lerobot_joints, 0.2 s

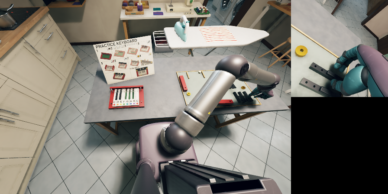R joints 45 60 -42 65 32 30 10, 308 -663 55, -1 -4 -100, -2 -100 4, 23, tips 15 28 125, 24 66 126, 7 66 125, -10 40 66, -22 39 59. Torso joints 578. Base. Head -4 60. Camera 8 146 667, 50 -4 -87, -8 -100 0
{"j1.pos": 45.2, "j2.pos": 60.2, "j3.pos": -42.4, "j4.pos": 64.6, "j5.pos": 32.0, "j6.pos": 29.7, "j7.pos": 9.9, "grip.pos": 24, "thumb_x.pos": 15.0, "thumb_y.pos": 27.8, "thumb_z.pos": 124.9, "index_x.pos": 23.6, "index_y.pos": 66.0, "index_z.pos": 125.6, "middle_x.pos": 6.6, "middle_y.pos": 65.9, "middle_z.pos": 125.3, "ring_x.pos": -9.9, "ring_y.pos": 40.1, "ring_z.pos": 66.0, "little_x.pos": -21.5, "little_y.pos": 38.8, "little_z.pos": 59.3, "t1.pos": 577.6, "forward.pos": 0.0, "left.pos": 0.0, "turn_left.pos": 0.0, "pan.pos": -4.4, "tilt.pos": 60.0}

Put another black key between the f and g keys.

{"j1.pos": 45.5, "j2.pos": 61.6, "j3.pos": -41.5, "j4.pos": 65.0, "j5.pos": 32.4, "j6.pos": 27.7, "j7.pos": 9.8, "grip.pos": 11, "thumb_x.pos": 15.0, "thumb_y.pos": 34.8, "thumb_z.pos": 124.9, "index_x.pos": 23.6, "index_y.pos": 60.0, "index_z.pos": 125.6, "middle_x.pos": 6.6, "middle_y.pos": 60.9, "middle_z.pos": 125.3, "ring_x.pos": -9.9, "ring_y.pos": 40.1, "ring_z.pos": 65.8, "little_x.pos": -21.3, "little_y.pos": 38.8, "little_z.pos": 59.4, "t1.pos": 577.6, "forward.pos": 0.0, "left.pos": 0.0, "turn_left.pos": 0.0, "pan.pos": -4.5, "tilt.pos": 60.0}
